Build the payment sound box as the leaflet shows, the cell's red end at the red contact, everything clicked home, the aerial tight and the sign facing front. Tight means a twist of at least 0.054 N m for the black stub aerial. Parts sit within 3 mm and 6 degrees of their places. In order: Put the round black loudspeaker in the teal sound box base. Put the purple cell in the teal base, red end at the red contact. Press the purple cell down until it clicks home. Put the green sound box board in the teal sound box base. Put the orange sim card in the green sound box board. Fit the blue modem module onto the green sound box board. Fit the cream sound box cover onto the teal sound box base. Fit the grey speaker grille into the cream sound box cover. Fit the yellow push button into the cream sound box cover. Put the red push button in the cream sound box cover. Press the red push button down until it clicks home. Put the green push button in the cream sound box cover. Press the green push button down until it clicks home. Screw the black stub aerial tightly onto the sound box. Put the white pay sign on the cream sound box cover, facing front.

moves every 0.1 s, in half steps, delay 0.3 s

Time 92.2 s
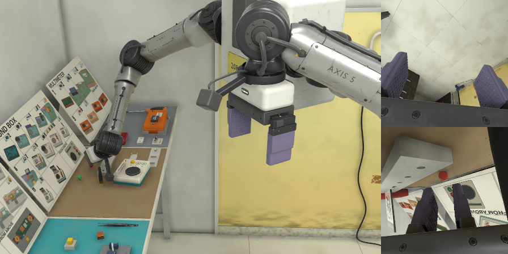C525 R403704615450567556425500433024e450614640 L526583405500600499454501589094e598573398

R486514512
R492506506
R496502502
hold
hold
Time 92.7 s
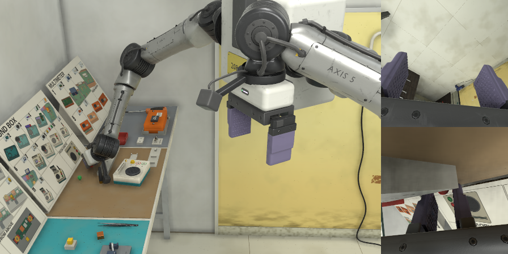C525 R399709619450567555426500433024e450616638 L526583405500600499454501589094e598573398

R500500500500500500497
R500500500500500500509
hold
hold
R500500500500500500497
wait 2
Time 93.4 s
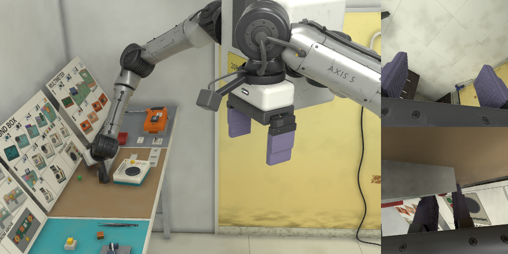C525 R399709619450567555426500433023e450616638 L526583405500600499454501589094e598573398

hold
R500500500500500500497
hold
R500500500500500500497
hold
hold
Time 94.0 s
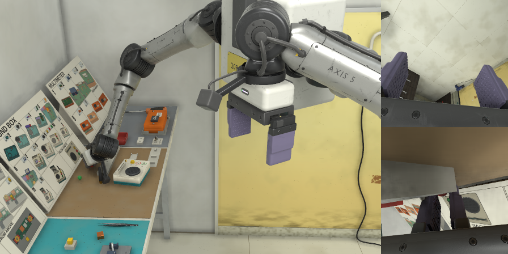C525 R399709619450567555426500433016e450616638 L526583405500600499454501589094e598573398

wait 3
R506482500498496494500
R512466498496492484500
R520466496491484470500
R528482494487476458500
R536494493485470454500
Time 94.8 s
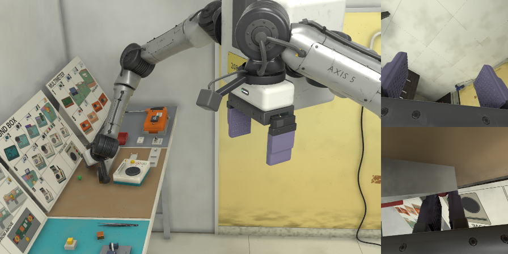C525 R400705619452570553428503431013e450613641 L526583405500600499454501589094e598573398

R538500493483466454500
R538504491481464456500
R538504489479464458500
R540502489477464458500
R538500489475464460500
